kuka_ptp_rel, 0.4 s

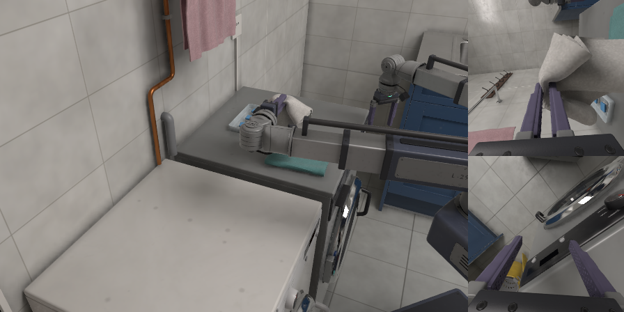R joints -16 100 130 0 -90 16, 656 3 864, 0 0 -100, 0 100 0, 80. L joints 54 75 99 88 -98 -1, 557 471 1092, 72 -70 -4, -3 3 -100, 10. Torso joints 613. Camera -420 965 1633, 78 -27 -56, -34 -94 -1

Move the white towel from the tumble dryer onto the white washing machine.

L: PTP_REL {A1 10.43, A2 9.7, A3 9.1, A4 -6.67, A5 -8.45, A6 -4.57}
L: GRIP(5.6)
